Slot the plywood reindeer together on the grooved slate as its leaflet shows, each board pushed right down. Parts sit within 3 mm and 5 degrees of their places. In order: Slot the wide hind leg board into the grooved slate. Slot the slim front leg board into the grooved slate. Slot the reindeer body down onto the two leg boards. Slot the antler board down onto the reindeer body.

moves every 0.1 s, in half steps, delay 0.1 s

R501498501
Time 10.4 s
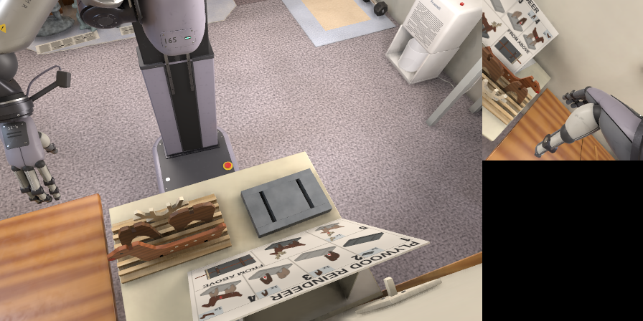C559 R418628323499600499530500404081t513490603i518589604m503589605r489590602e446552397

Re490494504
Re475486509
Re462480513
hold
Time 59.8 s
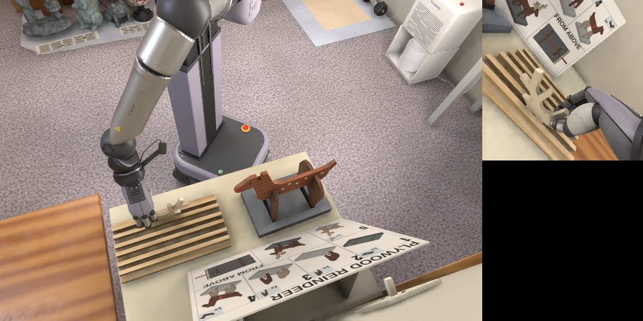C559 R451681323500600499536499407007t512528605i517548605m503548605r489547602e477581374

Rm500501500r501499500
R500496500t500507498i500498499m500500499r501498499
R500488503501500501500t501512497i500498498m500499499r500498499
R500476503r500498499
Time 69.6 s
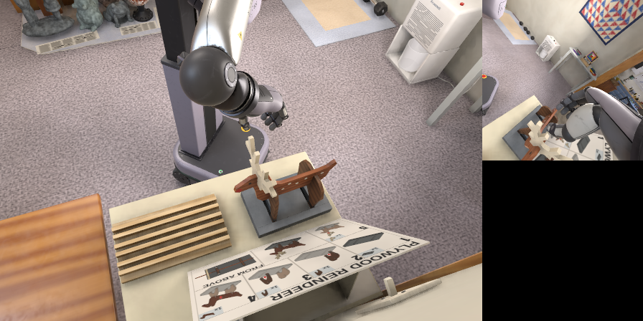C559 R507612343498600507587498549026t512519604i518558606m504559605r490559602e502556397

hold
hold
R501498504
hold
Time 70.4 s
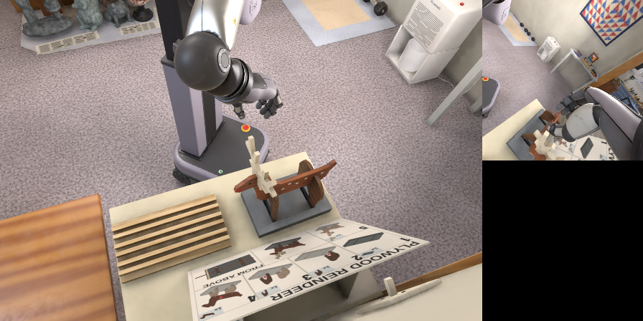C559 R505612348498600508587498549026t512519604i518558606m503558605r490559602e502553401

hold
hold
hold
hold
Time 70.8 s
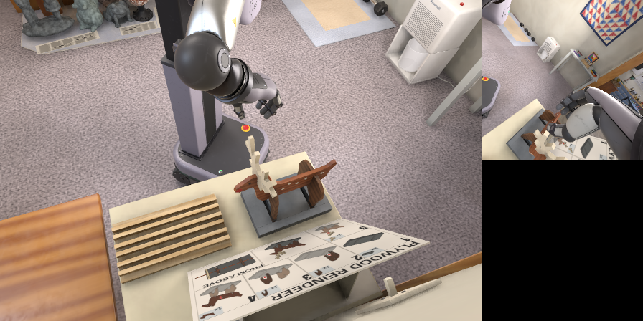C559 R505612348498600508587498549026t512519604i518558606m503558605r490559602e502553401

done
